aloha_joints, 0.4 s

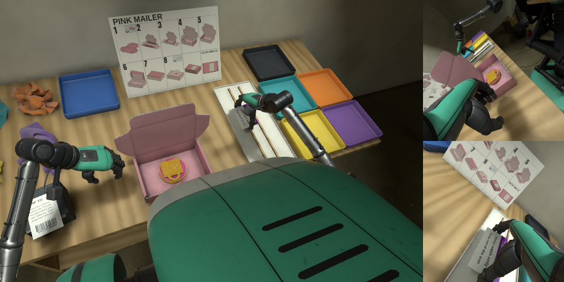R joints 20 48 -12 103 42 -68 14, 535 -330 871, 1 1 -100, 100 8 1, 95, tips 15 -10 124, 24 101 125, 6 101 125, -10 42 56, -22 42 51. L joints 23 44 -11 115 83 -95 -52, 399 195 927, 1 0 -100, -3 100 0, 41, tips 15 -19 124, 21 -75 125, 4 -75 125, -13 -76 122, -27 -78 109. Torso joints 272. Base. Camera 39 103 1654, 45 -29 -84, -35 -93 13
[0.400, 0.765, -0.196, 2.000, 1.453, -1.651, -0.909, 0.43, 0.015, -0.019, 0.124, 0.021, -0.075, 0.125, 0.004, -0.075, 0.125, -0.013, -0.076, 0.122, -0.027, -0.078, 0.109, 0.352, 0.831, -0.210, 1.794, 0.739, -1.178, 0.248, 0.99, 0.015, -0.010, 0.124, 0.024, 0.101, 0.125, 0.006, 0.101, 0.125, -0.010, 0.042, 0.056, -0.022, 0.042, 0.051, 0.272, 0.000, 0.000, 0.000]

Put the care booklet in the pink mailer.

[0.400, 0.765, -0.196, 2.000, 1.453, -1.651, -0.910, 0.43, 0.015, -0.019, 0.124, 0.021, -0.076, 0.125, 0.004, -0.075, 0.125, -0.013, -0.076, 0.122, -0.027, -0.078, 0.109, 0.253, 0.942, -0.122, 1.894, 1.008, -1.169, 0.004, 0.84, 0.015, 0.007, 0.127, 0.024, 0.090, 0.127, 0.006, 0.094, 0.126, -0.010, 0.042, 0.056, -0.021, 0.041, 0.052, 0.272, 0.000, 0.000, 0.000]
